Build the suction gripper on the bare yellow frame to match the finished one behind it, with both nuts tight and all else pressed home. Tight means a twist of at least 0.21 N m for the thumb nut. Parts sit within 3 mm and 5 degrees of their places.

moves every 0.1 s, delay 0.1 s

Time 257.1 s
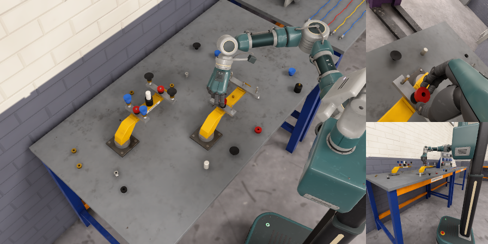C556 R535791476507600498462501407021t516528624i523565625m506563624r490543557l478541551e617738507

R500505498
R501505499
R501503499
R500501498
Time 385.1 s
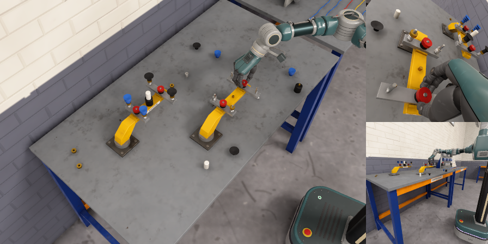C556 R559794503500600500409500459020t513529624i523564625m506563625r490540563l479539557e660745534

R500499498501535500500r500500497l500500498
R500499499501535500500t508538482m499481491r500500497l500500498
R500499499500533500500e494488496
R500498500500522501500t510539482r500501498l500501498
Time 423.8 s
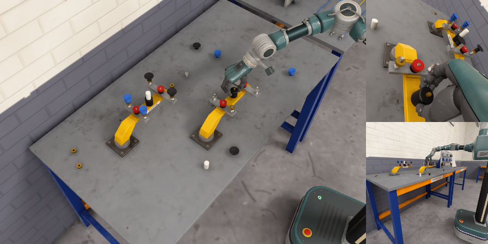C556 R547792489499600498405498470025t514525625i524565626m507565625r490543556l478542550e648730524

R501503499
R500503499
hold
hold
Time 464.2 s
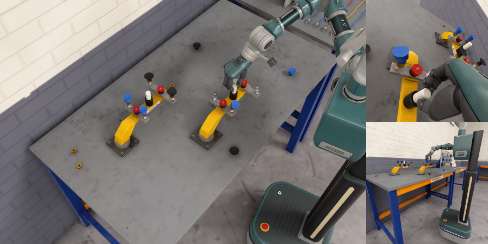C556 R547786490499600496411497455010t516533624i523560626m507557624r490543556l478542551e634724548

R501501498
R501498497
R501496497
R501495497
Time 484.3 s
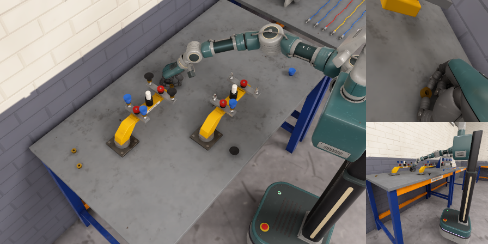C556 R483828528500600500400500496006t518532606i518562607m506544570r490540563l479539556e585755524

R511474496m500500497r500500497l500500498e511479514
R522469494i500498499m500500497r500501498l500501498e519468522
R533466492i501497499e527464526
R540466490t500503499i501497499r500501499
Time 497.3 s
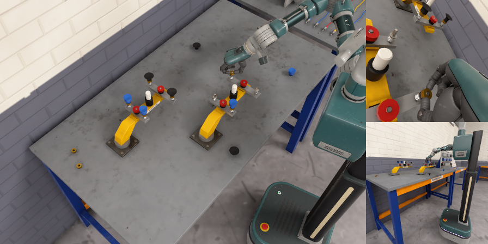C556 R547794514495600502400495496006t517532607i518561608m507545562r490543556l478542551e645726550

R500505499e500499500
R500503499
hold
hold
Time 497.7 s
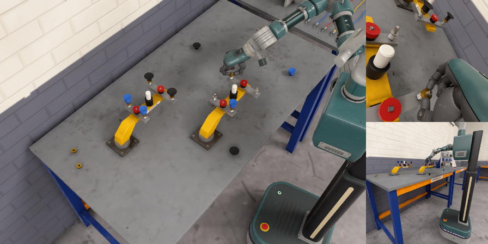C556 R547795514495600502400495496006t517531607i518561608m507545562r490543556l478542551e644726550

Rt499503499i501494497
Rt500501500i501498499
Rt500499500i500501500
Rt500499500
Rt500498500i500502500
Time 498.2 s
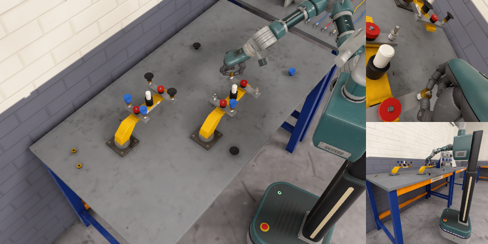C556 R547795514495600502400495496007t517531607i518561608m507545562r490543556l478542551e644726550

R500499498t500497500i500503500
R501492498t500494501i499507500m500499502r500499501l500499501
R500485500t499490500i498511500m500499505r500499502l501498503
R496485510502500500500t498488502i498513500m500499506r500499505l501498505
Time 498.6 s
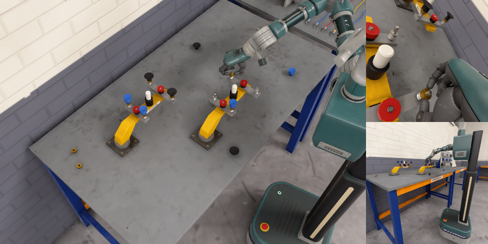C556 R547794514495600502400495496013t517527607i518565608m507545563r490543556l478541551e645726550

R490491522504500500500t498492500i499509499m499500506r500499504
R484501534507500500500m499500506r500499506
R481511541509500500500t500499499m500500505r500499505l500500502e488500499
R480517544511500499500r500499504e487506501
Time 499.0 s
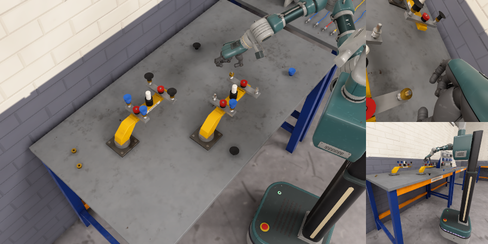C556 R542791525495599509400496496030t515516608i516578607m506544572r490541563l479539556e643724550

R480518544512501500500r500500502l500500502e486514502
R480519544513501500500l500500502e483513501
R480519544514500500500e481508499
R479519543514500500500e479508498
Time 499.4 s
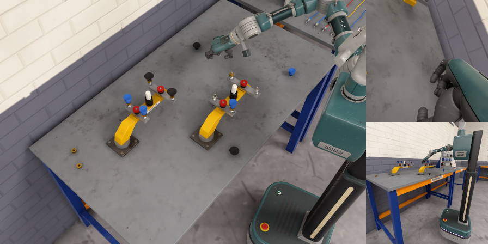C556 R533800546497596526400498496031t516515607i516578607m507544574r490540566l478539559e635729550

R480519543514501500500e477509497
R480519544515501501500e475510496
R480519544514500501500
R479519544513500500500e475520495
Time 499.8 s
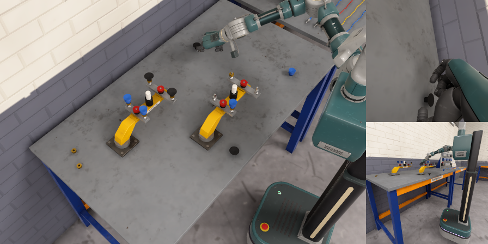C556 R525808566497589545400499496031t516515607i516578607m507544574r490540566l478539559e625733548

R480519544512500500500e476527495
R482518540510500501500e476523493
R485515534508500501500e476519492
R488510525506500501500e480515492
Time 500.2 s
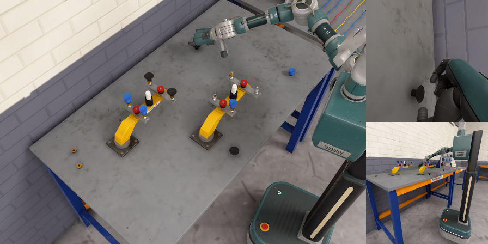C556 R517815583498582557400500496031t516515607i516578607m507544574r490540566l478539559e617740546

R492507517
R497504508502500500500
hold
R501499498
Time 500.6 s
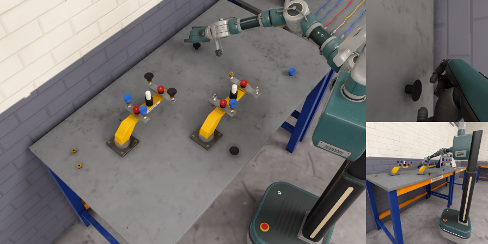C556 R514818592498579561400500496031t516515607i516578607m507544574r490540566l478539559e611744544

hold
R500500498
R499505497
R499509495
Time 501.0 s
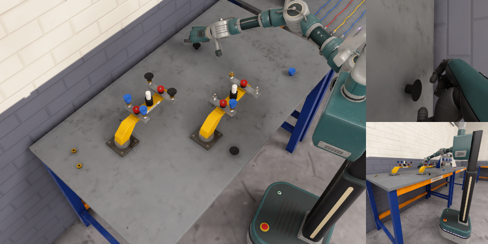C556 R513819592498579562400500496031t516515607i516578607m507544574r490540566l478539559e610744543

R500512496
R500512497
R501512498
R501509498
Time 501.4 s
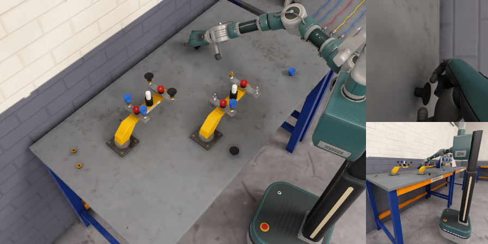C556 R513824591498579562400500496031t516515607i516578607m507544574r490540566l478539559e609747543

R501507498
R501505498
hold
hold
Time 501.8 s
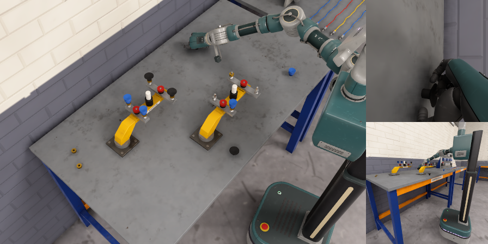C556 R513827591498579562400500496031t516515607i516578607m507544574r490540566l478539559e609750542

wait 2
Rt500502499i500497500
Rt501504499i501495500
Rt501504499
Rt501505500i501495500
Ri500495500
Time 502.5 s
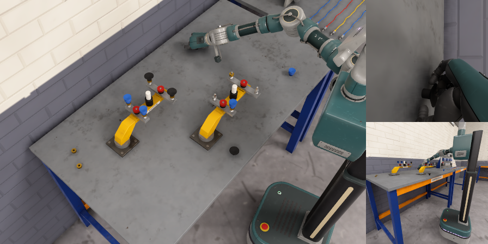C556 R513827591498579562400500496023t516520606i517573607m507544574r490540566l478539559e609750542

Rt500503500i500495500
Ri500495501
Rt500501500i500495501
Rt501503500i501495500
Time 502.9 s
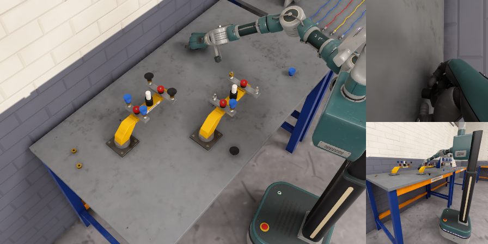C556 R513827591498579562400500496017t516523606i517567608m507544574r490540566l478539559e609750542

Rt501504500i501494500
Rt501505500i501494500
Rt500504500i500495500
Rt500504500i500494500
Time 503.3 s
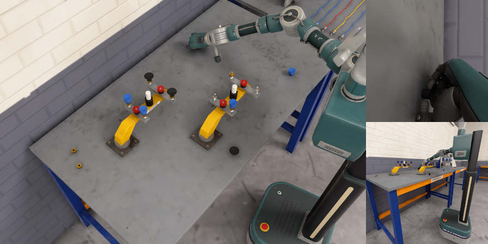C556 R513827591498579562400500496008t517528607i518559608m507544574r490540566l478539559e609750542

Rt500504500i501494500
Rt500500499i500499499
Rt501502498i501498497m500500499r500500499l501500499
R501499498t501504497i501496496m500500497r500500497l501500497
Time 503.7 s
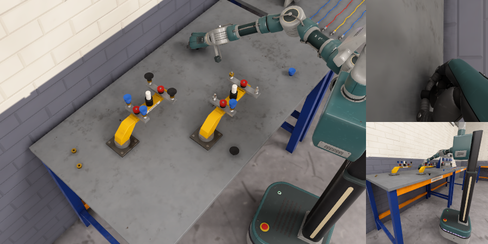C556 R513827591498579562400500496006t518530606i519557608m507544574r490540566l479539559e609750542

R501491498t500503498i500497498
R502482496t499502499i500497499m500500497r500500497l500500497
R506474487t499500501i500497500m500500497r500500497
R512470475m500500497l500501498
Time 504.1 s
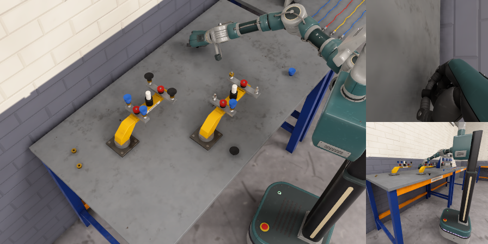C556 R513822590498579562400500496004t518532605i518557608m507544570r490540562l479539555e610748543

R517467464t500501500m500500497r500501498e526476510
R519467459t500502499i501496498l500501499e524476508
R520468456t500503498i501495497m500500497r499501498l500501499
R520468456r499501498l500501498
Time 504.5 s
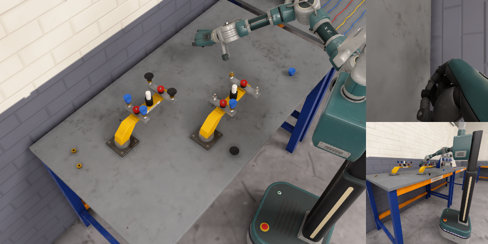C556 R521807573497578562400500496004t518532606i519557608m507544566r490541559l479541554e623737548

R520468456t500503498i501494497m500500497r500501498
R520468456i501493496m500501498r500501498l500501498
R520469455t500503498r500501498e514484501
R520469455e509483499
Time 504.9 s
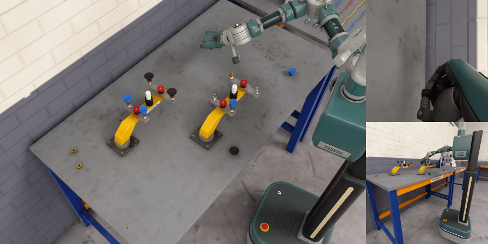C556 R529794555497579562400499496003t518533606i518557608m507545563r490542557l478542551e631730549

R521472454e508484499
R522476452e504487498
R523483450e498490497
R523490449e494491497
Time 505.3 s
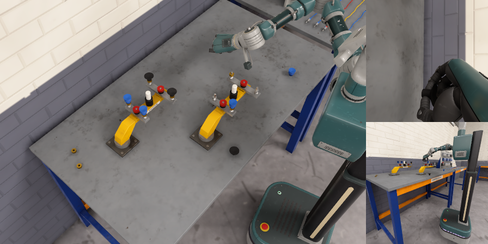C556 R538784535497579562400499496003t518533606i518557608m507545563r490543556l478542551e633725548

R521498452e488494496
R519504457e486495496
R514506467
R510505478
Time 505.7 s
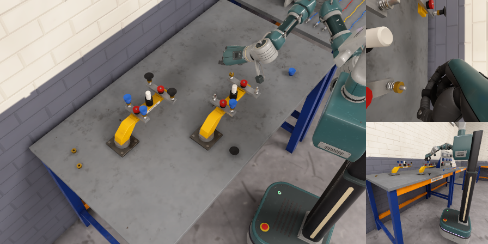C556 R546784518497579562400500496004t518533606i518557608m507545563r490543556l478542551e627722547

R505503488
R502501495t499501499i501495498
Rt499499499i501496498m500500501l500499501
Rm500499502r500500502l501499502
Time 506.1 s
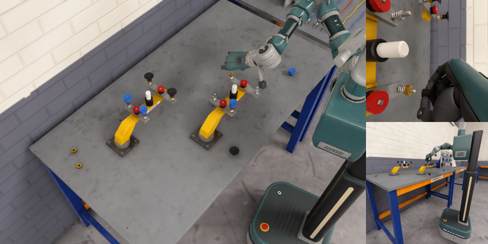C556 R547785515498579562400500496004t518532606i518557608m507545563r490543556l478542551e625722546

Rm500499502r500499502
Rm500499502r500499502
hold
R500500498
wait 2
R500499499
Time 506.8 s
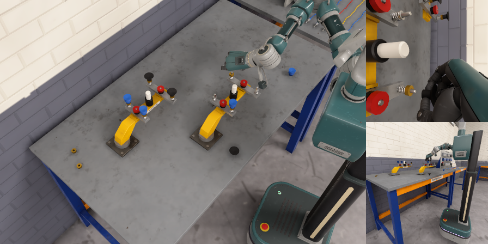C556 R547785515498579561400500496004t517531606i519557608m507544566r490542559l479541553e625722546

hold
R500501498500500501500
R500503498500500503500
R500506498500500504500
R499507499500500504500
R499506499500500503500
